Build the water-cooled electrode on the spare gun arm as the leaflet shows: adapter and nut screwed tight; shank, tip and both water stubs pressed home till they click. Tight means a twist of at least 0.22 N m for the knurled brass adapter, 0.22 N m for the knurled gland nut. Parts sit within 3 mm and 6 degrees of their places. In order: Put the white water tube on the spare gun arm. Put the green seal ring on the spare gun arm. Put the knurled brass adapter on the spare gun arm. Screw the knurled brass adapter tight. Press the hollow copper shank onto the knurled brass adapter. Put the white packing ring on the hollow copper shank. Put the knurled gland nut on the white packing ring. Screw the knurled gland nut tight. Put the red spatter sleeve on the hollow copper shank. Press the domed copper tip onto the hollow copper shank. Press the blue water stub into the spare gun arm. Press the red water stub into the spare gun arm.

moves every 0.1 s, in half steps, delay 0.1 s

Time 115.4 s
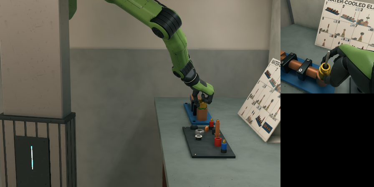C513 R569617742499591540600501501011t508529622i530566626m506543568r490541560e523527669

R497500499502530499500t514527491i500469488m500500497
R497500499502522499500t509530489i503471489r500501498
R496500502
Rt505531489m500501499r500501499
hold
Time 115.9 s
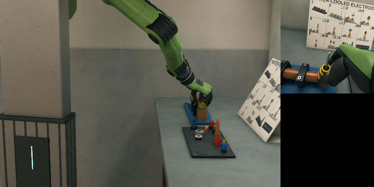C513 R569616742509591540598500479017t519523624i514567625m506543564r490542557e520532670

hold
R496502500503510501500
R496502500503518501500
R494500501502518499500
R495502502500516500500t504532489i505473490m500501499r499501499
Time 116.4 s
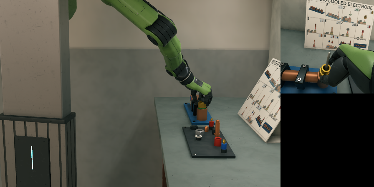C513 R569616742512591540596500472017t518523624i515566625m506544563r490542556e519534671

hold
hold
Ri498471488
R500500504t507530489i496470487
hold
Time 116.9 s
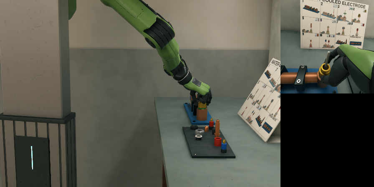C513 R569617742515591539594500465017t515525624i523567626m506545562r489543555e518536672

hold
R499500503502510499500t508530489
R497500503502518499500
R498500505500518500500
R500500504500516500500t509530489
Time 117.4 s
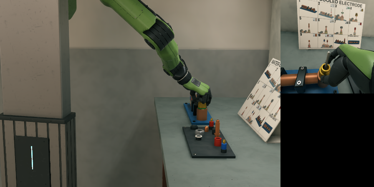C513 R569617742517591538591500459017t516524624i522567626m506545562r489543555e517537673

hold
hold
Rt510531489
hold
R500500504
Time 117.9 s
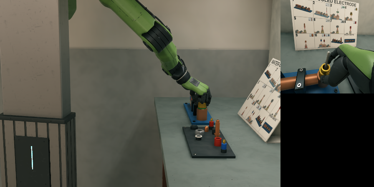C513 R569617742520591537588500453017t517524624i522567626m506545562r489543555e516539674

hold
R501500506500502500500
R501500506500510500500
R500500504500518500500
R499500507500518500500
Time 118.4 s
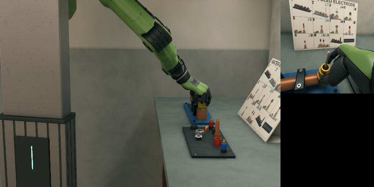C513 R569617742521591536587500450017t518524624i521567626m506545562r489543555e516540675

R501500506500516500500t509531488
hold
hold
hold
R501500506t505517496i498482494
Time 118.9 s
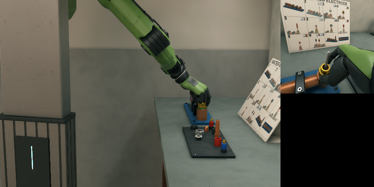C513 R569617742525591533581499441017t519524624i521567626m506545562r489543555e514543677

Rt499500500i500500501
Rt500499500i501501500
Rt500498500i501503500
Rt501497500i501503500
Rt500492500i500507500m500499503r500499502
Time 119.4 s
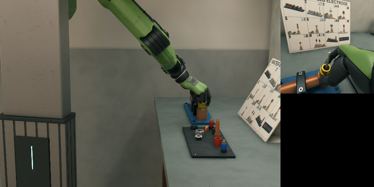C513 R569616742525591533581500441020t518522625i521569626m506545562r489543555e514543678

Rt498493500i497508500m500498507r500499505
R499500498t497496500i496505500m500498507
Ri496502500m500499507r501499505
Rt498501500i496500499m500500505r501499505
Rm500500504
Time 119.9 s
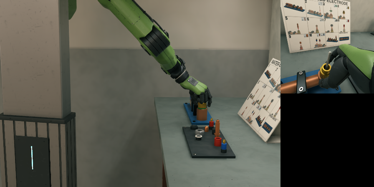C513 R569617743525591533581500441030t516515625i518578626m506543570r489542561e514543678

Rr500499504
Rr500499502
hold
hold
R500500500502494499500t500503500i500498500
R502500499502484499500t500508499i501493499m500500499r500500499
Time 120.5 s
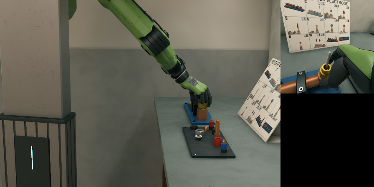C513 R569617743525591533581500441029t515516625i515578625m506543574r490540566e514543678

R502500499500468500500t500503500i500498500m500501500r500499500
R504498498500454500500t500508499i500492499m500500499r500500499
R504498498500446500500t499497500i499502501m500500501r500500501
R502500499498444501500
R504500498498446501500
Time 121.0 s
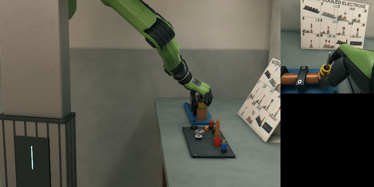C513 R569617743513591540595500470021t516521624i515571625m506543573r490540565e519534671

R504498500498446501500t500498500
R505500502498444501500
R504500500501446502500
R504500500505452502500
R503500501507462501500
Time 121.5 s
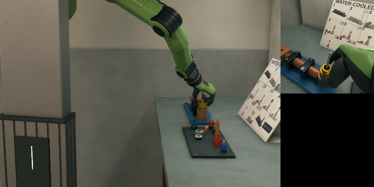C513 R569617743493592540599500516026t515518624i515575626m506543574r490540566e525524669

R501500502506478499500
R501500502503492501500
hold
hold
R498500501t500504500i500495500
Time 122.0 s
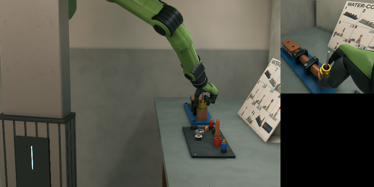C513 R570617743484590541592499539026t515518624i515575626m506543574r490540566e525524669

R498500501498502501500t500505500i500494500
Ri500494500
Rt500504500i500493499
Rt500504500i500498499
R500500500498504501500t501500500i500497499
R498500501496510500500t501511498i502486497m500500499r500500498
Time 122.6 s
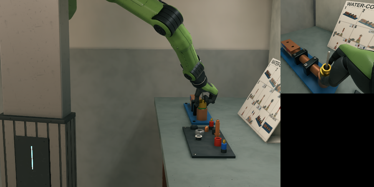C513 R569617743484590541593500538019t515523624i515570626m507543574r490540566e525524669

R498498501496516500500t502522494i504475493m500500497r500500497
R497498499496522500500t503530490i506468488
R496498500496524500500i505469488m500500497r500500497
R496500500497524499500t504531490i506469488m500500497r500500497
R497498499500522500500m500500497
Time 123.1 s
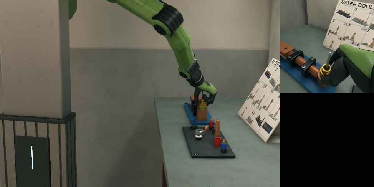C513 R569617743491591539597500523016t515524624i514568625m507543571r490540563e525524669

R497498499500522500500t504530489m500500497r500500497
R496500500500524500500m500500497
R496498500500522500500t504531489m500500497r500501497
R497498499500520500500
Rm500500497r500501498
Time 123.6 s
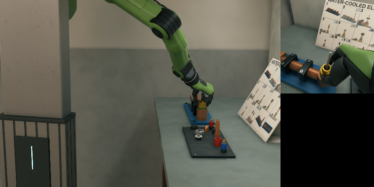C513 R569617743499592540600500502016t514525624i515568625m507543566r490541559e523527669

R497500499500504500500
hold
Rm500501499r500501499
hold
hold
R497498499500510500500
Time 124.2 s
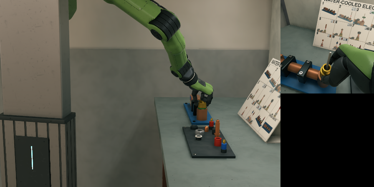C513 R569617743501591541600500496016t514525624i515568625m507544563r490542556e522528669

R497498497502520499500
R497500499502520499500
R497500499500516500500
R497498497500510500500
hold
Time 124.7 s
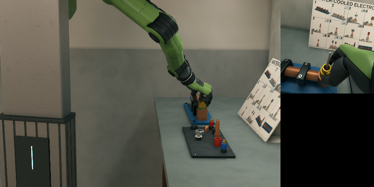C513 R569617743507591541599500483016t513525624i515568626m507544563r490542556e521531670

hold
R497498499500510500500
R497500499502518499500t506530489m500501500r500501500
R497500499502520499500
R497500499500516500500
